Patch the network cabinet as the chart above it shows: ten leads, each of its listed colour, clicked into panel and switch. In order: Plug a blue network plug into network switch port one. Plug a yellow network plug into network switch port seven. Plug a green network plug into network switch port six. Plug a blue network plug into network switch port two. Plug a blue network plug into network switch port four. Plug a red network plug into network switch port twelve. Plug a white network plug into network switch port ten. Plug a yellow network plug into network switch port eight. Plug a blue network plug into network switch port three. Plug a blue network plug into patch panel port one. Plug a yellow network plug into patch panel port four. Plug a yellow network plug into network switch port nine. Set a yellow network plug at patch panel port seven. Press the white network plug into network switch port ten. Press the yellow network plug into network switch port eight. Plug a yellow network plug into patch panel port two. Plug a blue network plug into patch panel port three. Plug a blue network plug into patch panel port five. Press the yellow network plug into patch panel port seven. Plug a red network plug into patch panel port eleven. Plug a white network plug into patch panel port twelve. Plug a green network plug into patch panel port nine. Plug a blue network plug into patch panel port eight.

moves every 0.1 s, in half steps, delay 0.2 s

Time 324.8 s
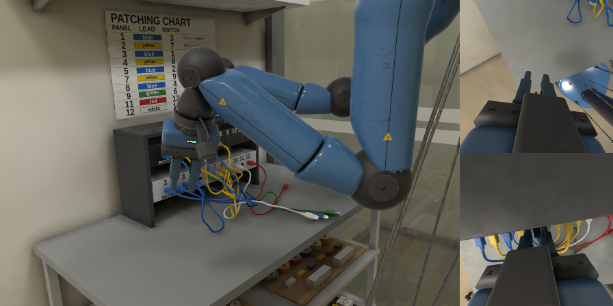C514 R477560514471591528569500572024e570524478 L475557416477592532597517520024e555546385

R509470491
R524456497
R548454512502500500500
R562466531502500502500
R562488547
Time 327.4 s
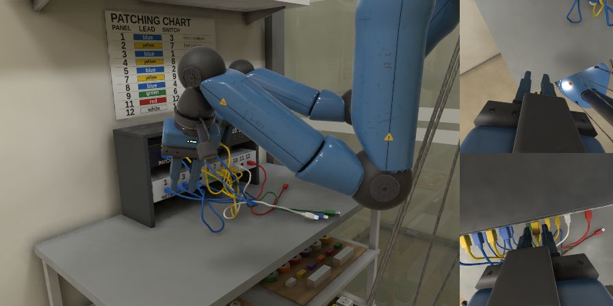C514 R489561525469590531571500570024e580530481 L475557416477592532597517520024e555546385

hold
hold
hold
hold
hold
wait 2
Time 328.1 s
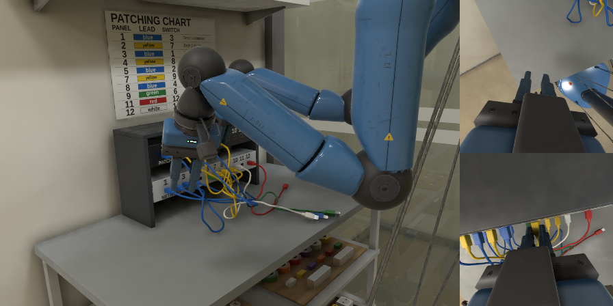C514 R489561525469590531571500570014e580530481 L475557416477592532597517520024e555546385

R497500504500498500500
R493500509498496498500
R488500514498496498500
R486502516
R488502514500498500500
hold
R495502507
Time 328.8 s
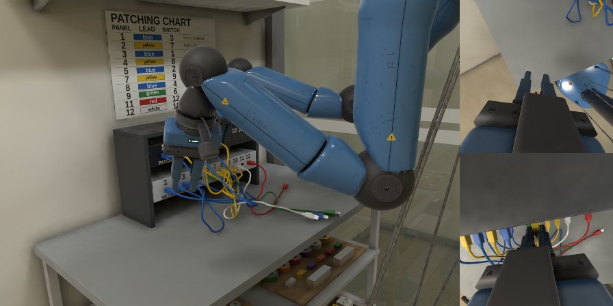C514 R489561525471591528569500572014e578528482 L476557415477592532597517520024e556546385

R500504502502500504500
R502502500
hold
hold
R500502500500500500514
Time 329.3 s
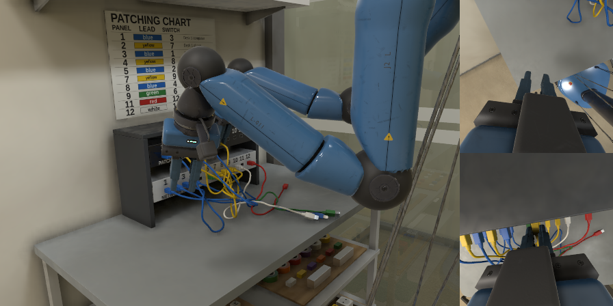C514 R489561525470591528569500572014e579530482 L475557416477592532597517520024e555546385

R500502500500500500510
hold
hold
R502496500
R511478495
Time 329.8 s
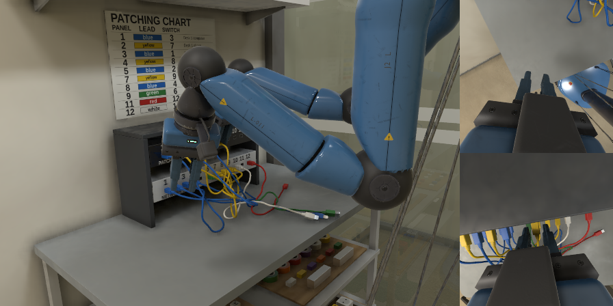C514 R489561525470591528569500572024e579530482 L475557416477592532597517520024e555546385

R529460492500504500500
R563460505500520500500
R593470523500536500500
R609488535500546498500
R610506543500552498500
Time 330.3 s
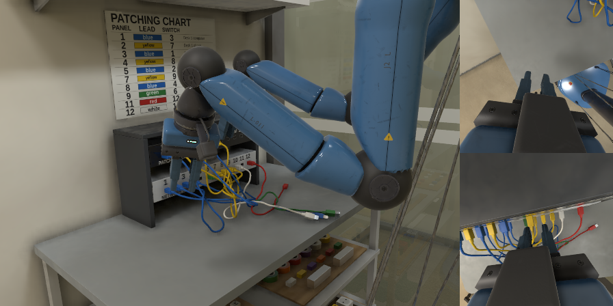C514 R499554526472591531576501565024e585534481 L475557416477592532597517520024e555546385

R606526548500558500500
R599544551500562500500
R586564548500562498500
R574582544500560498500
R561596541500556498500
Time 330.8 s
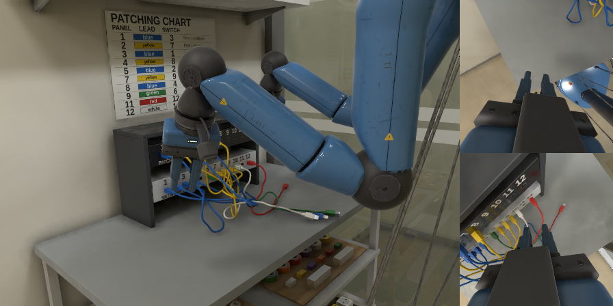C514 R528560538492591540598501517024e598539480 L475557416477592532597517520024e555546385

R547602539502552498500
R534602530502544500500
R523594523500534500500
R512574519500520500500
R506548515
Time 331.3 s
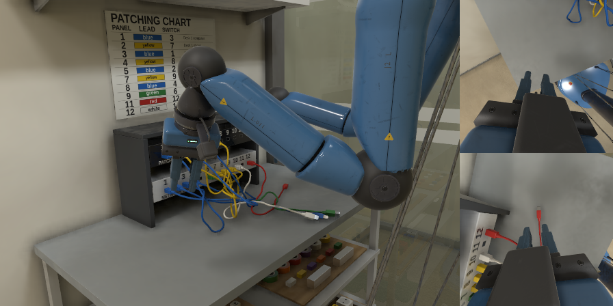C514 R542587548513591539595500469024e600540482 L475557416477592532597517520024e555546385

R503522508
R500504502500500502500
hold
hold
R503516506498500500500
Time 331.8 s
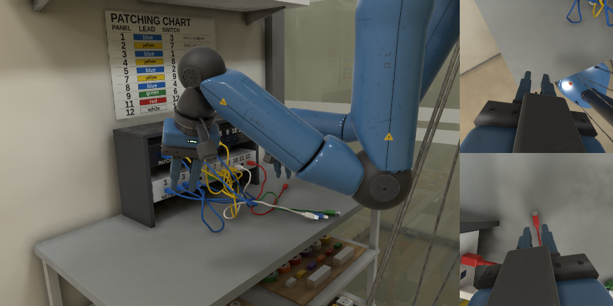C514 R543596551515591539593500463024e600539483 L475557416477592532597517520024e555546385

R503534512496500500500
R506538513
R507536511498500500500
R505530509
R505522509
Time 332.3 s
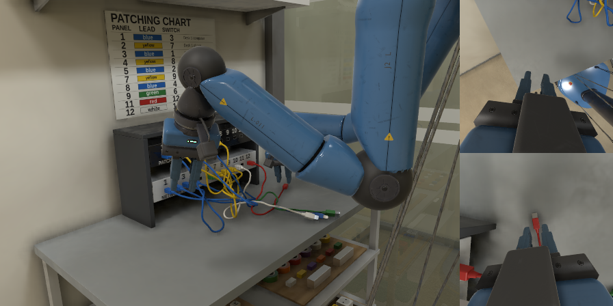C514 R544603553515592537593500463024e599539485 L475557416477592532597517520024e555546385

R505512505
hold
hold
R500500500500500500476
hold
hold
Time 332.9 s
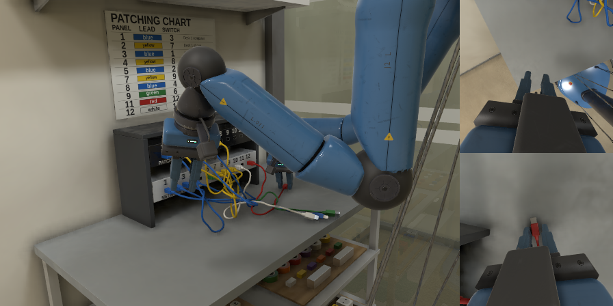C514 R545608555515592536593500463024e599538486 L475557416477592532597517520024e555546385

hold
hold
hold
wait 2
R505476491500494500500
R508450483500486500500
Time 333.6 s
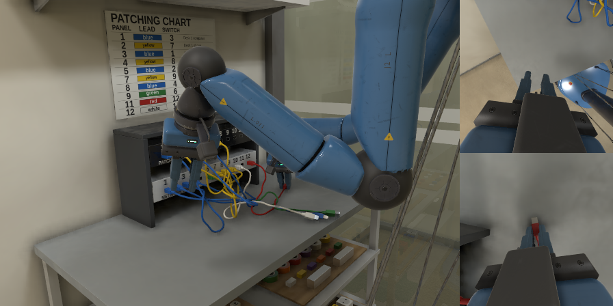C514 R545608555515592536593500463014e599538486 L475557416477592532597517520024e555546385

R505430471500472500500
R499420462502460500500
R495416454502450500500
R488414453502442500500
R479414458502440500500
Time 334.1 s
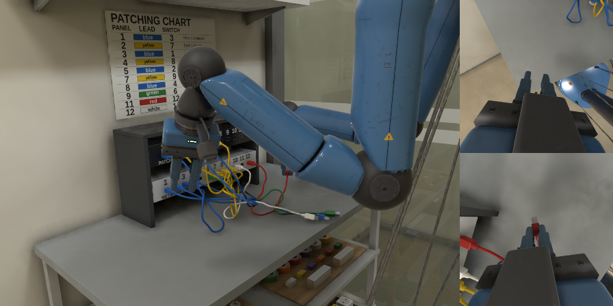C514 R545586545500591540600500499014e609543477 L475557416477592532597517520024e555546385

R470418465502442500500
R458422471500442500500
R447426478500440500500
R434432490500442500500
R426444501500448498500
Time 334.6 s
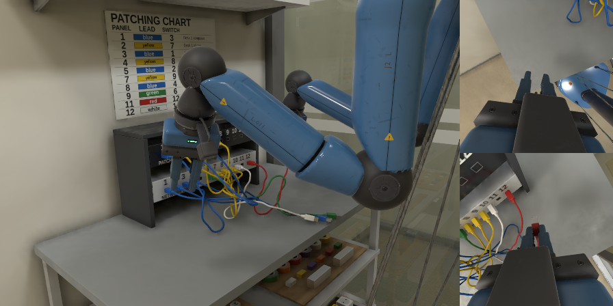C514 R536566537480591537588500548014e610543475 L475557416477592532597517520024e555546385

R422470521500462500500
R426496539500478500500
R446508539500490500500
R469508530
R488504516
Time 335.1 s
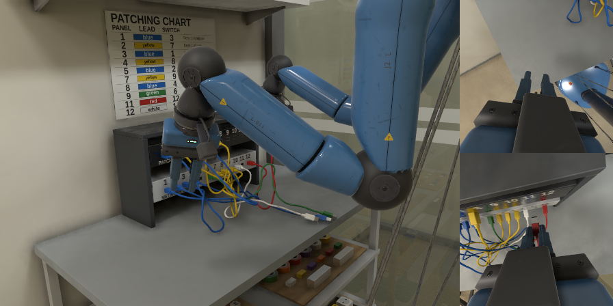C514 R516560543471591528569499573014e595537485 L475557416477592532597517520024e555546385

hold
hold
hold
hold
hold
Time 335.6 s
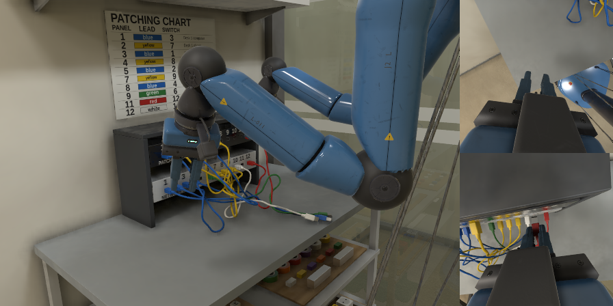C514 R515560545470591529569500573014e594536486 L475557416477592532597517520024e555546385

hold
hold
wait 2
R495498507
R489498511498500500500
R488498514
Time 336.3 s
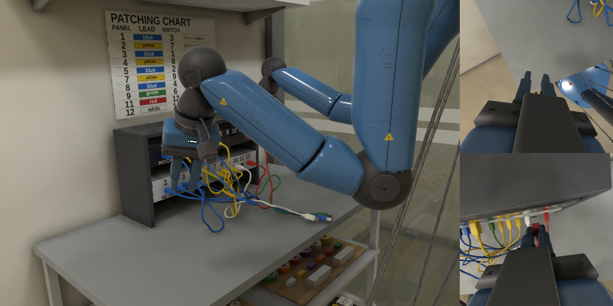C514 R515560545470591529569500573014e593536487 L475557416477592532597517520024e555546385

R488500514
R488498514
R488498516
R486498516
R482500518
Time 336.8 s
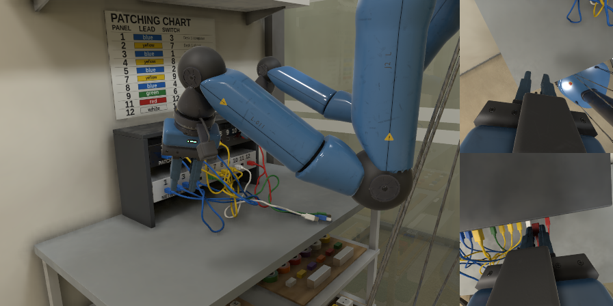C514 R511560548471592527569500573014e590534490 L476557415477592532597517520024e555546385

R484500518
R490500513
R497500506
R502500502
R502500500
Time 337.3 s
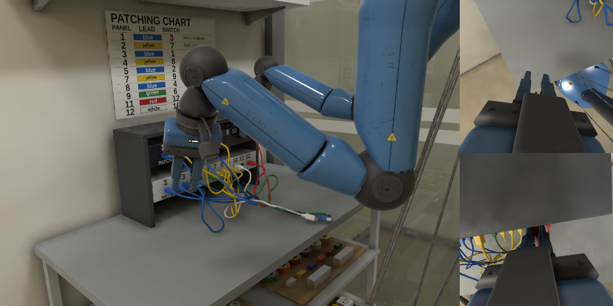C514 R510560549471592527569500573014e589533490 L476557415477592532597517520024e556546385

R502500500
hold
hold
R502500500500500500514
R502500500500500500510
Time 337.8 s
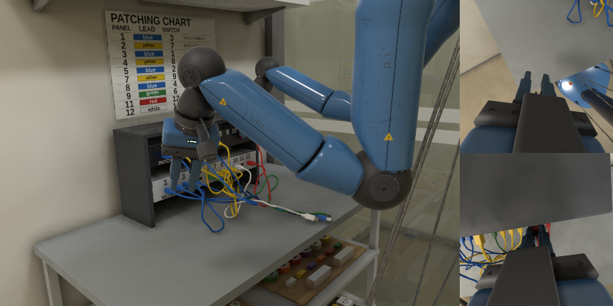C514 R510560549470591528569500573014e590534490 L475557416477592532597517520024e555546385

hold
hold
hold
hold
R500496498 L504500502500502502500
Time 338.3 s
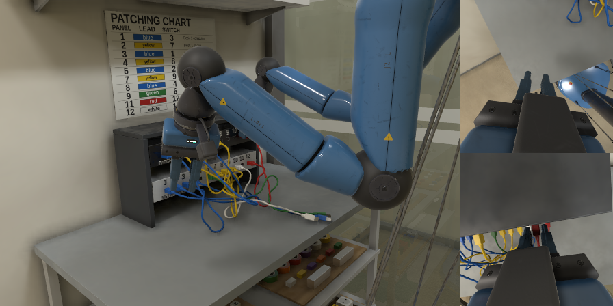C514 R511560549470591528569500573024e590534490 L475557416477592532597517520024e555546385

R509478493 L524496511501510506500
R527460487500498500500 L545492525499522512500
R565464484502490498500 L565498553497538512500
R599478486503484496500 L578506575495552509500
R613490488503478494500 L590510576493560509500
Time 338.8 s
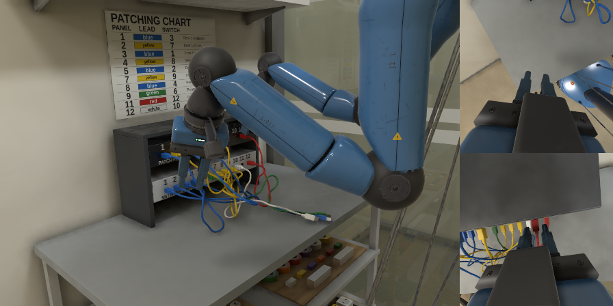C514 R518554546470591528566499575024e594536488 L484557422477591535597524503024e564545382

R615496488503474494500 L597512567495562509500
R615500488505472493500 L597516557497562508500
R615502488507472493500 L595520549497562508500
R618502490507472493500 L589526552499562510500
R618504490509470493500 L585530556503562510500
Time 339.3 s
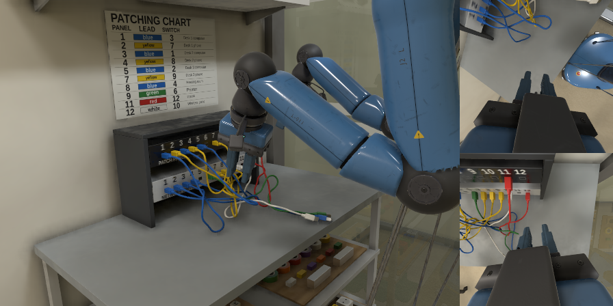C514 R546552543468591525548493587024e613543479 L508560439489591539583530453024e571543371

R618508490509470495500 L578532561505562509500
R616510490509474495500 L572534564505562509500
R610512491509478495500 L567540571507562509500
R600514492507482495500 L563550575509562509500
R572516495502488496500 L558560578511560507500
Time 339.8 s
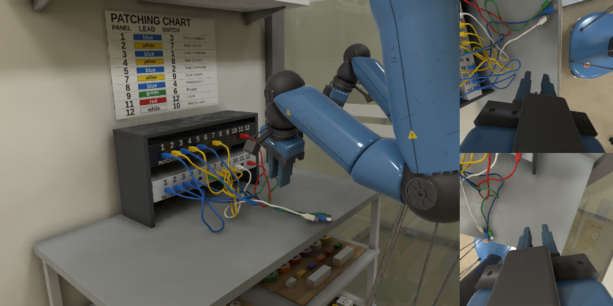C514 R579554540466591524523483596024e627546465 L530569455504590543539538416024e565543365

R540516499495492495500 L552568580511558505500
R518510500 L543574575508550503500
L534576562508538503500
L523562544506522501500
L515542524502508500500
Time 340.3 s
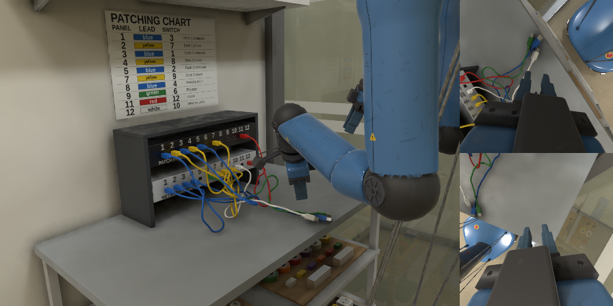C514 R592557539466592521514483597024e628546461 L545590477523587543487547413024e557545376

R502500498 L507520511
L502506504
hold
L500500500
hold
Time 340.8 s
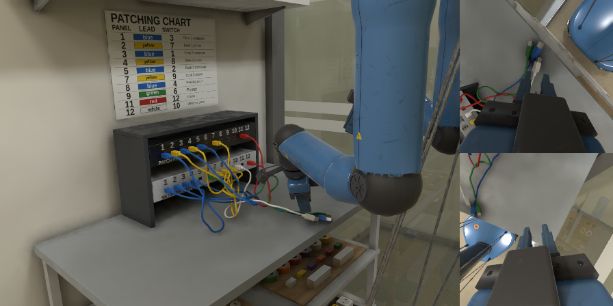C514 R592557539466592521514483597024e628546461 L547596480525587543484548414024e555546378

hold
L503514506506500499500
L508530513510500497500
L510534517508500497500
L508530519506500499500
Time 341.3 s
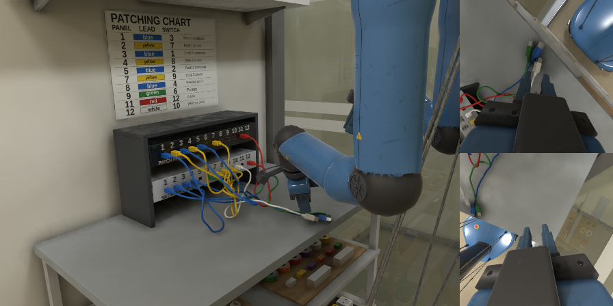C514 R592557539467592521514483597024e628546461 L548598481526585546484550415024e556545378

L506526515
L503520512
L503510508
hold
hold
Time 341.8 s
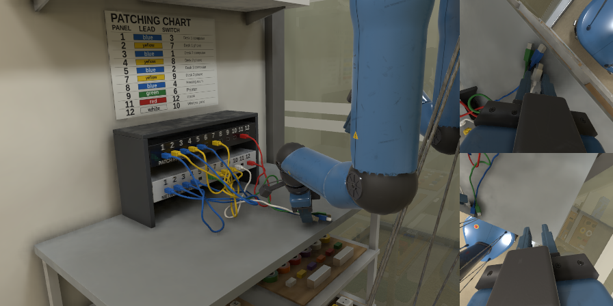C514 R592557539467592521514483597024e628546461 L550606486526583548485553417024e555546381

hold
L500500500500500500476
hold
hold
hold
hold
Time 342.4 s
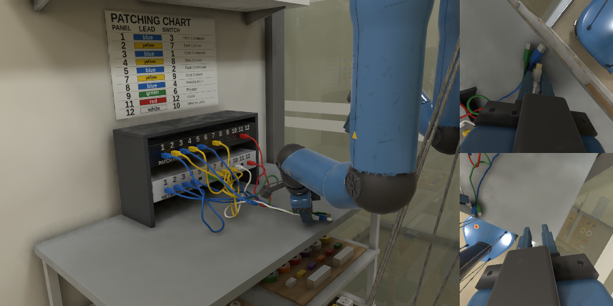C514 R592557539467592521514483597024e628546461 L550606486526583548485553417014e555546381

hold
hold
hold
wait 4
L492476501488494501500
L484452504474486503500
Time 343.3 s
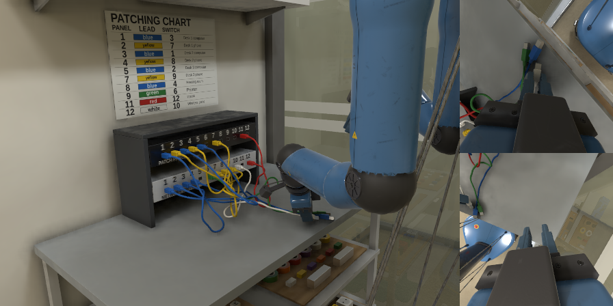C514 R592557539467592521514483597024e628546461 L550606486526583549485553417014e555546381

L483438512468476500500
L486434522467466496500
L487436530469458492500
L490442533470452487500
L492444535474448483500
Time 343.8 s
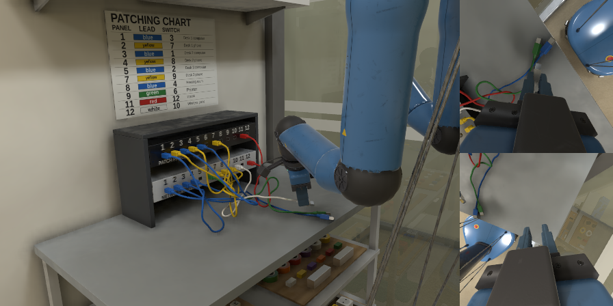C514 R592557539467592521514483597024e628546461 L546592489519593532505531405014e552545395

L492444535476446481500
L490448535482446482500
L492452535488444483500
L494458537494442485500
L495464539499440490500
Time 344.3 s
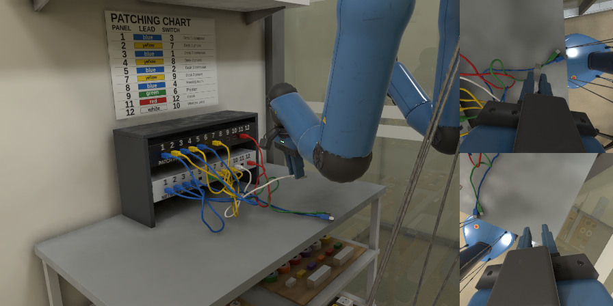C514 R592557539467592521514483597024e628546461 L544577499521595521555506417014e548542412

L495466539501440494500
L495468539504440498500
L497470539504438500500
L499470538504438500500
L495470541506438499500
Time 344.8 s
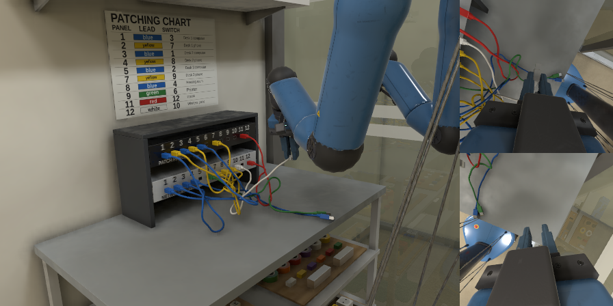C514 R592557539467592521514483597024e628546461 L542567510513594532592500461014e548540418

L491472543506438499500
L488474548506440499500
L482476552506440501500
L475478559506438501500
L475480557508444503500
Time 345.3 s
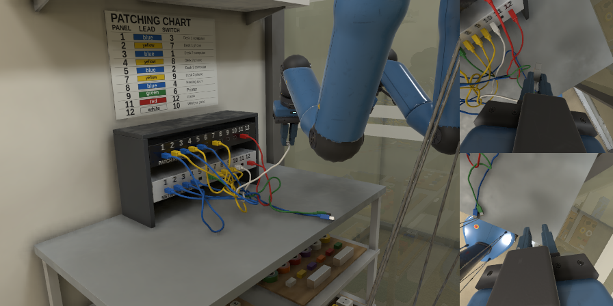C514 R592557539467592521514483597024e628546461 L539559524490592538597500525014e551535428

L484488534506466503500
hold
hold
L502498498
hold
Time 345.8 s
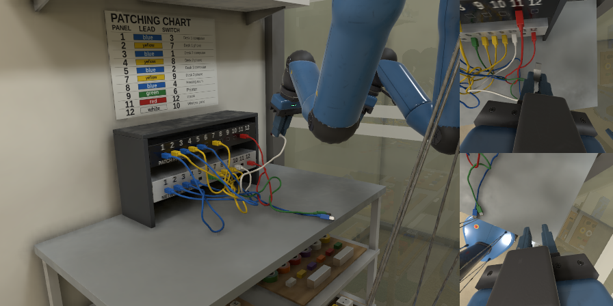C514 R592557539467592521514483597024e628546461 L536556532478590537586500551014e552531435

hold
R500500502
hold
hold
hold
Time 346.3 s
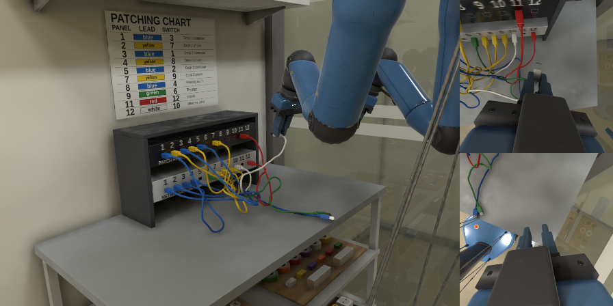C514 R592557540467592521514483597024e628546461 L536556532478590537586500550014e552531435

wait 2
L500500500
hold
L495500507500494500500
L485498522500482500500
L474496539502474502500
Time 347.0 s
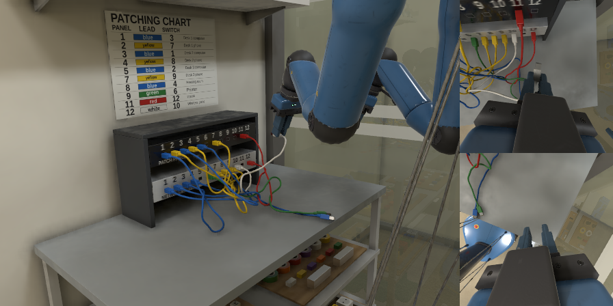C514 R592557539467592521514483597024e628546461 L536556532478590537586500551014e552530436

L462500555504468502500
L455508560502470502500
L452512554502482502500
L457514541502490500500
L467512530
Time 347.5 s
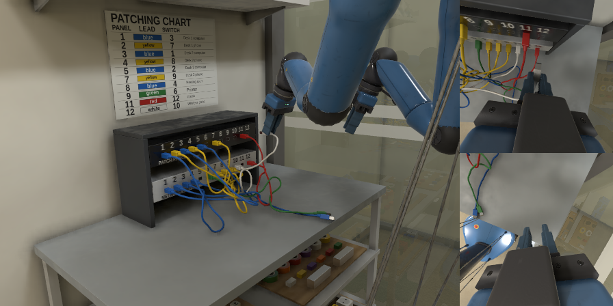C514 R592557540467592521514483597024e628546461 L526558545468589531571501571014e549519449

L480508519
hold
hold
hold
hold
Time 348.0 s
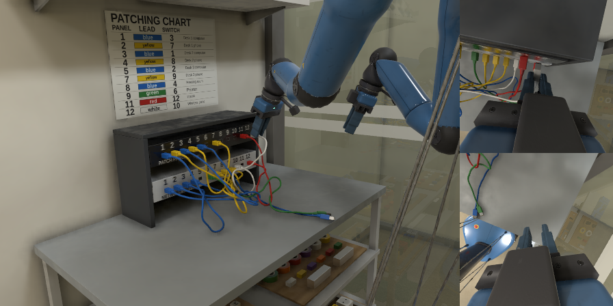C514 R592557539467592521514483597024e628546461 L520560551467589531569500573014e547515453

L495500507
L490500513
L488500514
L487500512
L487500512
